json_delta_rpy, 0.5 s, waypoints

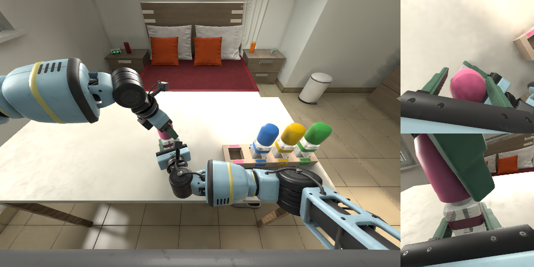R 560 130 54, 91 37 -17, 37 -93 0, 51. L 551 120 126, 24 -24 -94, -71 -71 0, 78. Base. Head 0 49. Camera 202 0 501, 66 0 -75, 0 -100 0

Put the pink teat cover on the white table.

{"right": {"position": {"x": 0.0, "y": 0.1, "z": 0.0}, "grip": 0.36}, "left": {"position": {"x": -0.3, "y": 0.1, "z": 2.0}, "grip": 0.40}, "base": {"forward": -0.1, "left": -0.1, "turn_left": 0.0}}
